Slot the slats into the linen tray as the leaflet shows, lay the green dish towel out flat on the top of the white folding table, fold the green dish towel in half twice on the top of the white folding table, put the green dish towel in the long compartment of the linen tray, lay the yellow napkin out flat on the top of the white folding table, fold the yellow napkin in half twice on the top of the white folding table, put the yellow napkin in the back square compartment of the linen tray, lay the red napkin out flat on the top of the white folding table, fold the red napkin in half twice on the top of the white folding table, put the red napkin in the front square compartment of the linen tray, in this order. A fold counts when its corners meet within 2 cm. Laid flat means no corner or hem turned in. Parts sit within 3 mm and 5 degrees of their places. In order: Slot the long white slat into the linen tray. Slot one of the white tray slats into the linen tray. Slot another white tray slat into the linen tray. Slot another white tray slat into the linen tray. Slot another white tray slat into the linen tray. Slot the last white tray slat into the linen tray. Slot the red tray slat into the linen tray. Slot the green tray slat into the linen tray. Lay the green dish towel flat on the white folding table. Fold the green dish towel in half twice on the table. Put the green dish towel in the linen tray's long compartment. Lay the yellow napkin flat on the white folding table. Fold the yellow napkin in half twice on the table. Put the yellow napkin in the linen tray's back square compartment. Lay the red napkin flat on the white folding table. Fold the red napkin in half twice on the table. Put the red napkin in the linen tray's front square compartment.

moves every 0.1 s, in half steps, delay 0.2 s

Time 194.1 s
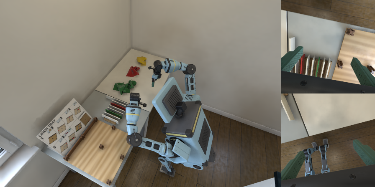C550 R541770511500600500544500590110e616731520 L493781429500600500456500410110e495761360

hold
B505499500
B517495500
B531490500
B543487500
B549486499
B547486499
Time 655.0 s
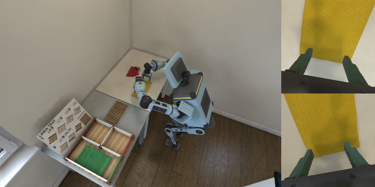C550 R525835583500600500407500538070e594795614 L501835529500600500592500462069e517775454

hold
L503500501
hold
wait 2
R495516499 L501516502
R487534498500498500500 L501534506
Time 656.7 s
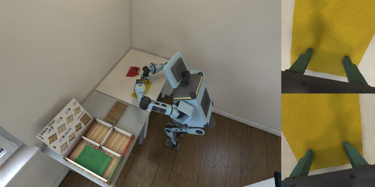C550 R521847582500600500406500533070e592801611 L504847530500600500594500467070e516781455

R488504500500480500500 L526504489500480500500
R488504500500478500500 L529504490499478498500
R486504499500476500500 L529504490499476498500
R483504498500474500500 L532504491500476500500
R482502497500474500500 L534502491500474500500
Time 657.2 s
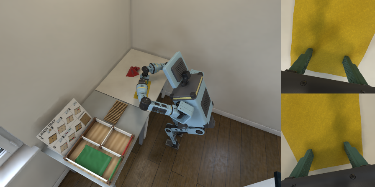C550 R518847582500600500401500514070e590799609 L511847528500600500599500486069e516779452

R483502494500472500500 L536502490499472498500e501488495
R482502492500470500500 L537502492499470498500
R481502491500470500500 L538504494500470500500
R481502488500470500500 L539504496500470500500
R480504486500470500500 L542504496499470498500
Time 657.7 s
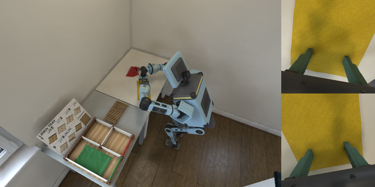C550 R513847580500600500401500487070e586798604 L521847526500600500599500512069e516776450

R481504483500468500500 L541502499499470498500
R483502482500468500500 L539502500500468500500
R482502481500468500500 L539502503500468500500e504488511
R482504481500468500500 L538502506499468498500
R482504478500468500500 L538502506499470498500
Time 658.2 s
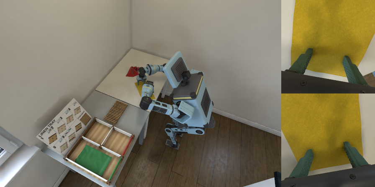C550 R508847576500600499409500459070e582798598 L532847526500600500591500541069e517774452

R484502477500468500500 L538502506500470500500
R486502476502468499500 L537502508500470500500
R489502477500470500500 L536500509500470500500
R490502476500472500500 L534502510500472500500
R490502476500472500500 L530502512499472498500e509488523
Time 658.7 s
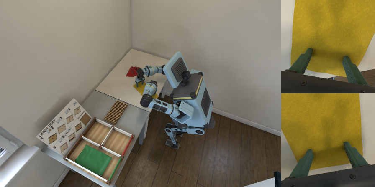C550 R504847569501600500425500434070e578797591 L541847528500600500575500566069e519772457

R490502476501472502500e489492481 L526502513499474498500
R492502475501474502500 L524502514500476500500
R492504475500476500500 L521502513500476500500
R495504475500478500500 L519502512500478500500
R496504477500480500500 L516504512500480500500
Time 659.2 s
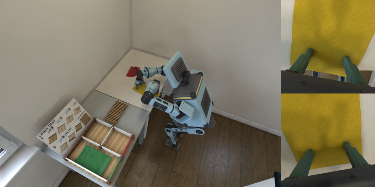C550 R502847562500600500444500417070e576796586 L549847531500600500557500582069e521769463

R497504479500482500500 L514504513500482500500
R498504480500484500500 L513504511500484500500
R498504485500486500500 L510502508500486500500
R499504491499492498500
hold
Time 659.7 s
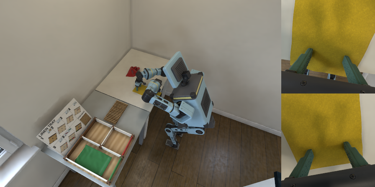C550 R501847557500600500458500409070e574796583 L552847534500600500542500591069e522768467

hold
R500490500500502500500 L499492503
R502478499500504500500 L498482501500504500500
R506472503500506500500 L496476498502508499500
R515474505500512500503 L494476494502510499503
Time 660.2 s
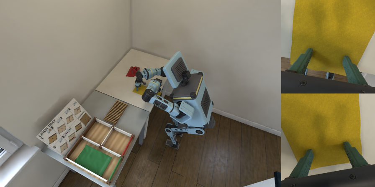C550 R501845557500600500458500409070e574795582 L552845534500600500542500591069e522767467

R528480509500520500500 L489480493501516502500
R543486510500528500494 L486486492502522503496
R550490510500534500500e526498557 L485488490504526502500
R551490512500534500496 L484490488504528502497
R551488512499534498500 L481492488505530504500
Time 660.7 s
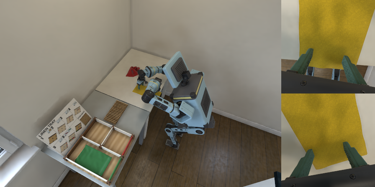C550 R510840559500600500439500420066e579794594 L550840532499600502557499582066e521766462

R552488514499534498500 L481492488505530504500
R552492514499532498500 L480494486502528503500
R553492511499532498496 L479494484502528503496
R553492511499534498500 L480492486505530504500e496496470
R553490511502534499500 L480490486505530504500
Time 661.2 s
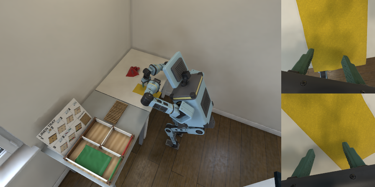C550 R525837563500600500417500444059e587795606 L544838528496600506578499563060e519767454

R553490511502532499500 L481492488504528502500
R551492512499532498497 L481494488504528502496
R543494510499528498500 L481492488505528504500
R533492509499520498500 L484492488505526504500
R518494503500510500500 L490496492501516502500
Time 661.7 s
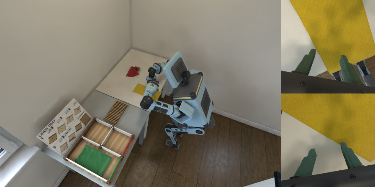C550 R539834566500600500404500471056e596795616 L539835525495599512592499538056e518768446

hold
hold
hold
R500500500 B499500500
B490502500
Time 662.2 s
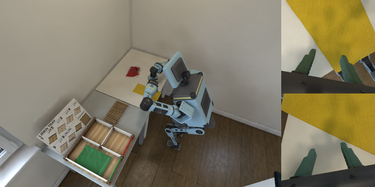C550 R541834567500600500403500476056e597795617 L538835524496599513595500532056e518768444

B476506499
B464510499
B461511499
B469508499
B484504499
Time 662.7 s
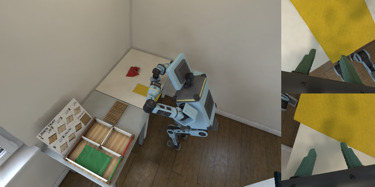C550 R552833557500600500403500476056e608795608 L549835515496599513595500532056e529768435

hold
hold
hold
hold
hold
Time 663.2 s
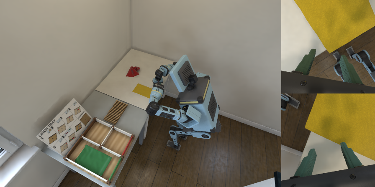C550 R555834555500600500403500476056e611795605 L551835513496599513595500531056e532768432

hold
R508504490500512507500 L500504500504514507505
R521508481497522515505 L501508497507526517503
R526512478497528518500 L501508497509530520500
R526512478498530520503 L500508500510530517500
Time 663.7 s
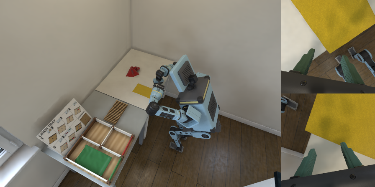C550 R557834553494600500401494484057e613797607 L552836512491598516597505522059e532769431

R526512478498530520500 L500508500510530517500
R526512478497530518500 L500508500508530518500
R525512479497530518500 L500508500508530518500
R521514481499528519505 L501510502508530518504e499502487
R513518486501526522500 L501514502509530520500
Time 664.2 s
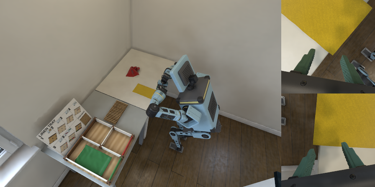C550 R565838547476597501404476513060e618801610 L552838512481594529597522494059e531770428

R507524492501524525507 L500516504508528521503
R501528497500522528500 L501520509504526523500
R498528501500518528500 L501524513503526526500
R493524504501514522500e508518502 L497526515503526526500
R490520506501512518503 L495522515505524525500
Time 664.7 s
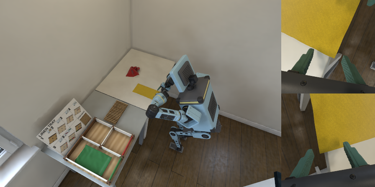C550 R566844545454588509418453533068e620807611 L552843514470587540586543471064e530773428

R485516506503506512500 L493518511505514516500
R484514509 L487514510502504508505e498508508
R483512510502500503500 L484512509503500505500
R484510509502500503493 L486510508502500503495
R492500502502500503500 L492502502502500503500
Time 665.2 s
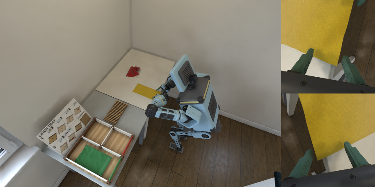C550 R562849547445583513425445537071e622809611 L549848517464580547575555463069e530776431

R501490497502500503489 L500492500502500503489
R507486496 L505488497
R507484496500500500489 L507486496501500502490
R507486496 L507488496
R507488496500500500490 L506488499500500500491
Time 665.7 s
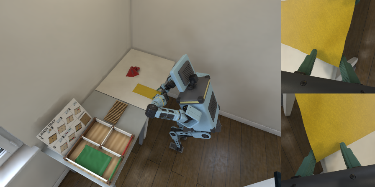C550 R562846547444581514426443536042e621809611 L549846517462579548573557464040e530776431

R506488499 L504490500
R503490498500500500493 L499490503500500500493
R502492499 L498494501
R500494500 L495492503
hold
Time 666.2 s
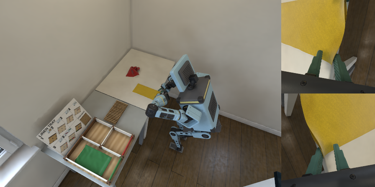C550 R564843546444581514426443536025e620807610 L550844517462579548574557464025e530774431

hold
R500502500500500500495 L498500501500500500495
R502502499500500500488 L497502499500500500488e503494501
R502504499 L497504499
R503504498500500500495 L502504499500500500495
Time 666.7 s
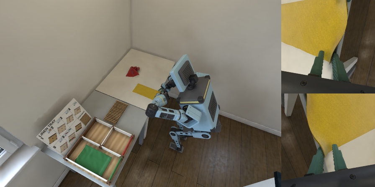C550 R564844546444582514426443536013e620808611 L550844517462579548574557464013e530773431

R503502498 L503502498
R505504497500500500494 L503504498500500500495
R505504497 L503504498
R503504498 L503504498
L503504498
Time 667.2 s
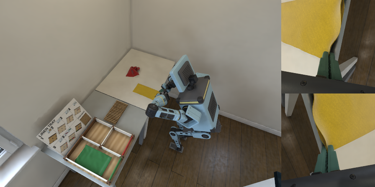C550 R565844546444581514426443536002e620809610 L550845517462579548574557464002e530774431

L502502499
hold
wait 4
R493488504 L494488501
R484474509499500498500 L485474506498500497500
R479468512498500497500 L478464510
